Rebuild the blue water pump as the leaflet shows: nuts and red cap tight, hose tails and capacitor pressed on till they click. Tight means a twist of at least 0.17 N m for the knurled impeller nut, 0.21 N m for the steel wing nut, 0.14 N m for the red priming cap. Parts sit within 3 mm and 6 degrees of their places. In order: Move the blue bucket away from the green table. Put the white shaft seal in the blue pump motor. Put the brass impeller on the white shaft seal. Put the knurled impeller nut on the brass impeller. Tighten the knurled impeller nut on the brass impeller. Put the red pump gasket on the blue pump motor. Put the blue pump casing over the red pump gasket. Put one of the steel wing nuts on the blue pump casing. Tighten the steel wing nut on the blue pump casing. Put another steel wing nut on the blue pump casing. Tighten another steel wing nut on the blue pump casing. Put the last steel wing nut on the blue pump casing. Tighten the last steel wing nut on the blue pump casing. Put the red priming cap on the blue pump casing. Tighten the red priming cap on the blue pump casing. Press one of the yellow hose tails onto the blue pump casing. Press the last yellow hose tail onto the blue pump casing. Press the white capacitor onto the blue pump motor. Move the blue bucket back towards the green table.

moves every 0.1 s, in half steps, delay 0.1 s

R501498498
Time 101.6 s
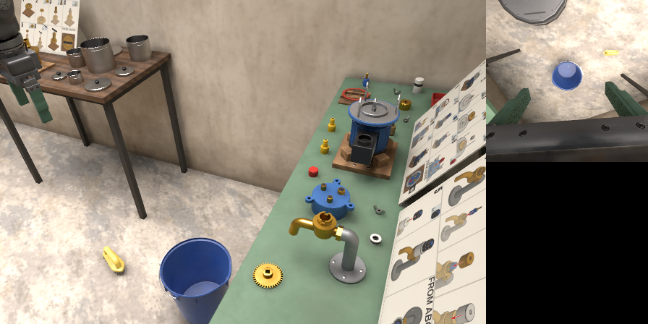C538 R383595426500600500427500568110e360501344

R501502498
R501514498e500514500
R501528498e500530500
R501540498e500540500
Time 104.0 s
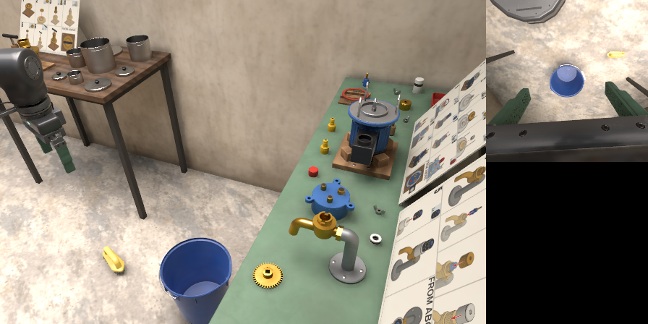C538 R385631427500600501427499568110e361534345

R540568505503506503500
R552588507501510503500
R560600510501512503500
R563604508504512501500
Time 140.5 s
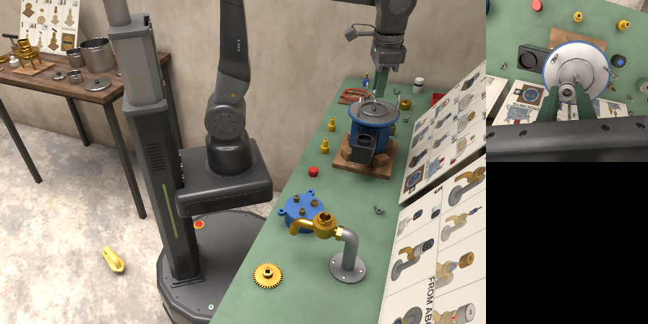C538 R583618473500600500509500600024e496532489

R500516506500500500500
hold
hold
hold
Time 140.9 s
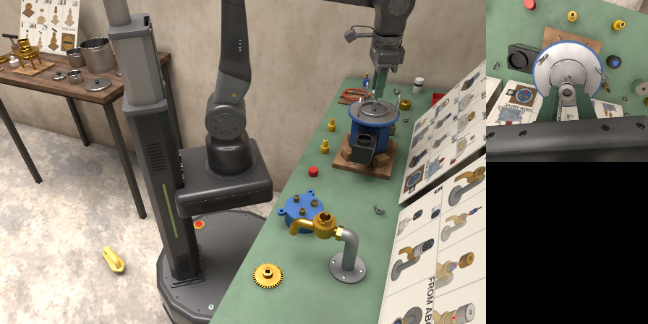C538 R583621474500600500509500600024e497532489

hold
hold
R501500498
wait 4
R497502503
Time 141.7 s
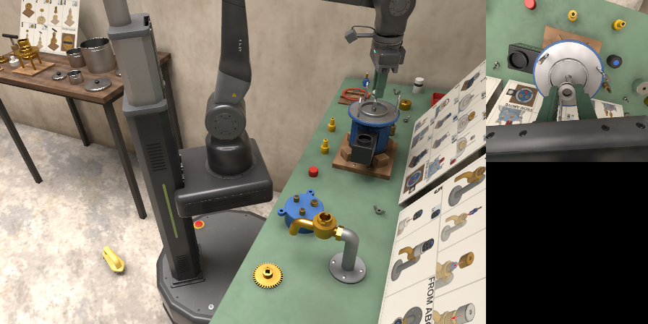C538 R583621474500600500509500600024e497532489

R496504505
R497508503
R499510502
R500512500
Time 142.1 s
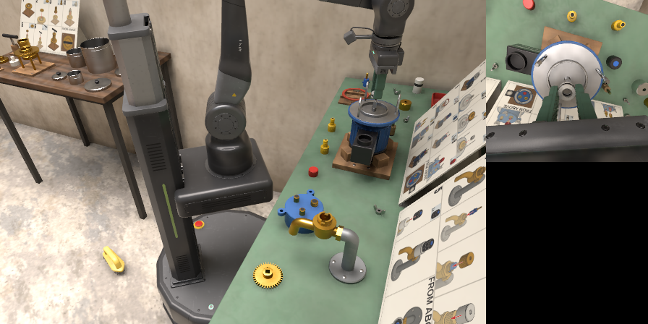C538 R583622475500600500509500600024e497532489

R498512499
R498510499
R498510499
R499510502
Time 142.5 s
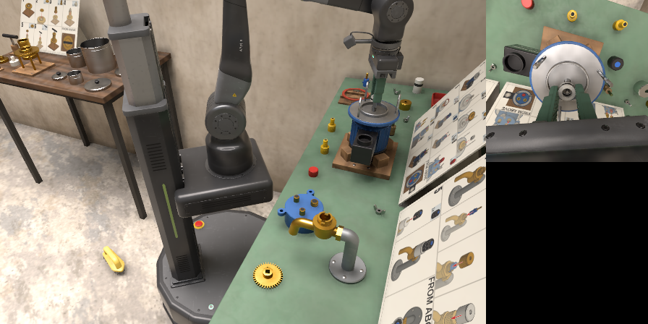C538 R583625475500600500509500600024e498532489

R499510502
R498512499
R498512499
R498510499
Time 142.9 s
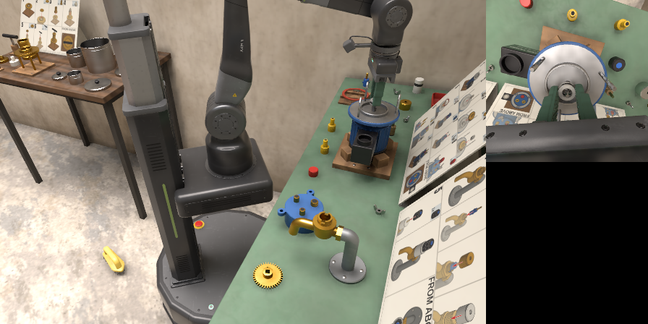C538 R583628475500600500509500600024e499532489

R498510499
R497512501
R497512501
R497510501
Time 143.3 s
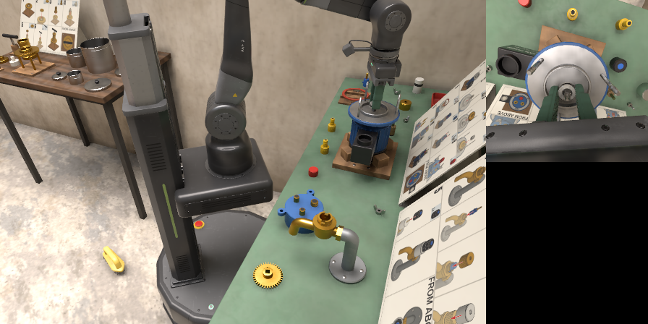C538 R583630475500600500509500600024e500532489

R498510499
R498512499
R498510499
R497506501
